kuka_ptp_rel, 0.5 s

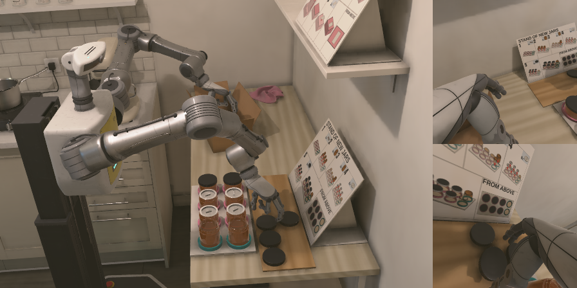R joints 111 28 -126 87 -97 60 -57, 652 -99 64, -1 0 -100, 76 -65 -1, 86, tips 10 0 133, 26 102 136, 7 102 135, -11 43 71. L joints 94 110 -100 121 -88 36 -134, 501 361 227, 4 -34 -94, -99 -13 0, 94, tips 10 4 133, 26 -106 135, 7 -106 135, -11 -44 71. Torso joints 718. Base. Camera 539 -1391 1101, -3 86 -50, 100 1 -5

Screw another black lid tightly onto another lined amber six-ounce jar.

R: PTP_REL {A1 -0.10, A2 -0.12, A3 -0.17, A4 -0.04, A5 -0.25, A6 -0.12, A7 0.10}
R: GRIP(85.7)
L: PTP_REL {A1 0.04, A2 -0.14, A3 0.04, A4 -0.02, A5 -0.11, A6 0.10, A7 0.20}
L: GRIP(93.9)
